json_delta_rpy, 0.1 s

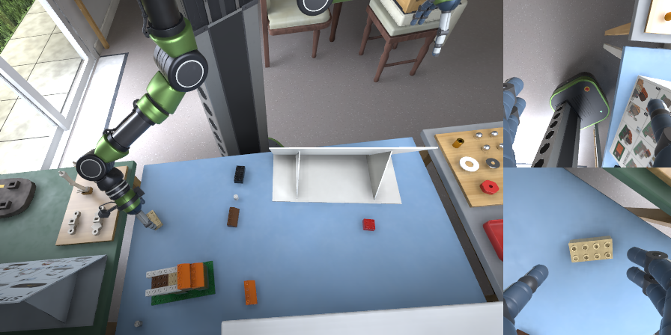R 133 -523 80, 1 -1 -100, -100 -2 -1, 84, tips 0 -51 145, 12 50 146, -12 50 146. L 328 441 329, 0 0 -100, 82 -58 0, 126, tips 0 75 145, 12 -74 147, -12 -74 147. Base. Camera 634 -374 863, -46 24 -86, 60 79 -10

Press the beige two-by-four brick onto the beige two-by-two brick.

{"right": {"position": {"x": -0.9, "y": 0.5, "z": -6.3}}}
